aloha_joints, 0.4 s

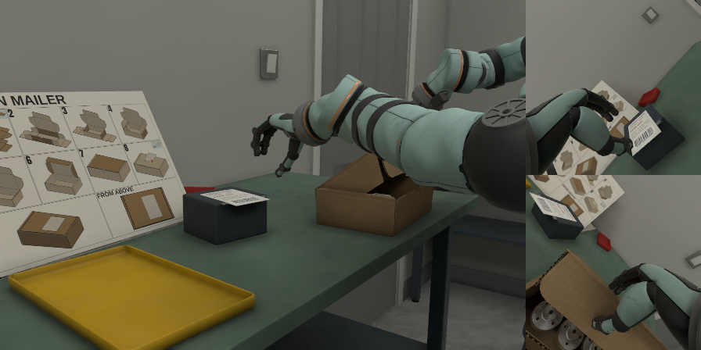R joints 68 39 -74 121 64 -114 131, 444 -50 143, 15 0 -99, 99 -1 15, 49, tips 13 8 104, 18 69 105, 4 69 105. L joints 22 54 -27 113 26 -42 56, 542 231 155, 54 -18 -82, -79 22 -57, 40, tips 13 -13 104, 18 -65 105, 3 -65 105. Torso joints 319. Base. Camera 96 916 276, 55 -82 -18, -83 -56 0
[0.385, 0.935, -0.474, 1.975, 0.452, -0.733, 0.986, 0.49, 0.013, -0.013, 0.104, 0.018, -0.065, 0.105, 0.003, -0.065, 0.105, 1.192, 0.681, -1.292, 2.112, 1.111, -1.990, 2.295, 0.61, 0.013, 0.008, 0.104, 0.018, 0.069, 0.105, 0.004, 0.069, 0.105, 0.319, 0.000, 0.000, 0.000]

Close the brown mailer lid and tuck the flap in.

[0.378, 0.926, -0.470, 1.973, 0.427, -0.734, 0.982, 0.49, 0.013, -0.013, 0.104, 0.018, -0.065, 0.105, 0.004, -0.066, 0.105, 1.178, 0.675, -1.309, 2.118, 1.065, -1.999, 2.312, 0.42, 0.013, 0.014, 0.104, 0.018, 0.065, 0.105, 0.004, 0.067, 0.105, 0.319, 0.000, 0.000, 0.000]
